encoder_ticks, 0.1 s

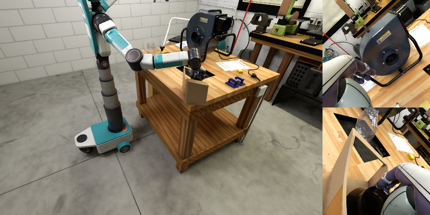R joints 18 65 9 60 87 -79 -58, 445 -632 973, 0 0 -100, 89 45 0, 59, tips 15 10 123, 22 83 123, 4 86 123, -13 80 120, -28 79 107. L joints 123 13 -80 81 -97 98 -112, 519 -51 1370, 0 0 -100, -100 0 0, 93, tips 15 10 122, 21 -103 119, 4 -105 123, -13 -106 119, -28 -102 98. Torso joints 462. Camera -217 -1347 1487, 39 68 -62, 87 -49 1
2255,2787,2150,2735,3037,1152,1385,59,15,10,123,22,83,123,4,86,123,-13,80,120,-28,79,107,3450,2194,1139,2974,946,3162,771,93,15,10,122,21,-103,119,4,-105,123,-13,-106,119,-28,-102,98,462

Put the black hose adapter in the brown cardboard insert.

2251,2783,2150,2730,3035,1157,1379,45,15,32,119,20,69,122,4,78,122,-12,77,120,-27,78,108,3450,2192,1139,2973,946,3162,770,93,15,10,122,21,-103,119,4,-105,123,-13,-106,119,-28,-101,98,462
